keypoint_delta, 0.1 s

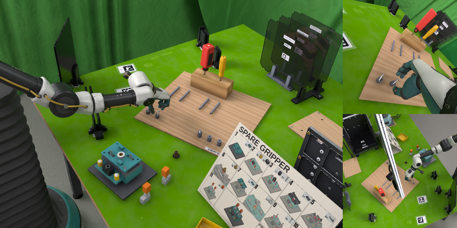R -30 1029 1216, 0 100 0, 73 0 69, 32, tips 15 23 125, 24 70 126, 7 70 126, -10 40 66, -21 39 60. Base. Camera 1088, 2 66 75, 100 -3 0

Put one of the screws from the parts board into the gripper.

R500509500504500504497500498t500500500i500500500m500500500r500500500l500500500 B500500500
